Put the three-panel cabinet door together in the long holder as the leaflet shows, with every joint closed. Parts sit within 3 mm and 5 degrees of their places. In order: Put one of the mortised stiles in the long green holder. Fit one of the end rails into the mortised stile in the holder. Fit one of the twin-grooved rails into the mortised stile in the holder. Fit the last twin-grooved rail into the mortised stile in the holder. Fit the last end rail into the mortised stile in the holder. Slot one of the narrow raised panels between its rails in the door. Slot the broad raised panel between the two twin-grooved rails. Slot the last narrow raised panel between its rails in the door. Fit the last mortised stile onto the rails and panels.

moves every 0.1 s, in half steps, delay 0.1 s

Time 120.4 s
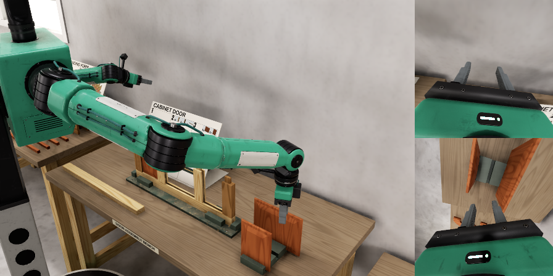C527 R551700500500600500530500595038e472613460 L419666731561542567574500433060e293652701

R498504498
hold
hold
hold
hold
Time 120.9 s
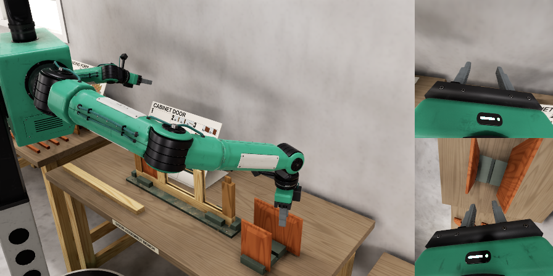C527 R551701500500600500530500595038e472614460 L419666731561542567574499433060e293652701

hold
R501496512500508500500
R505496525500516500500
R510496535500524500500
R513496542500528500500
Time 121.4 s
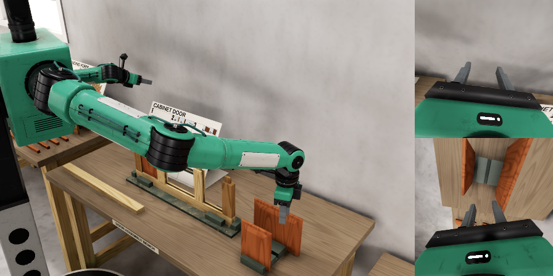C527 R552700504500600500541500591038e474614464 L419666731561542568575500433060e293652701

R515496544500528500500
R515496544500528500500
R513496542500528500500
R512502538498526500500
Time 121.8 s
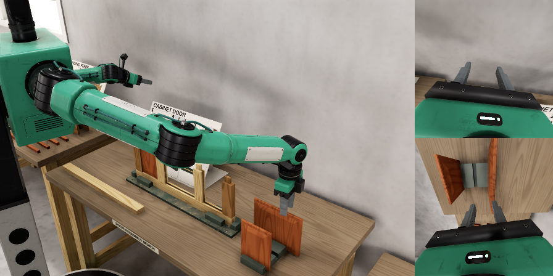C527 R556700512500600500557500582038e477616469 L419666732561542567575499433060e293652701

R507522529500520500500
R502544516500512498500
R500552504
R498548500
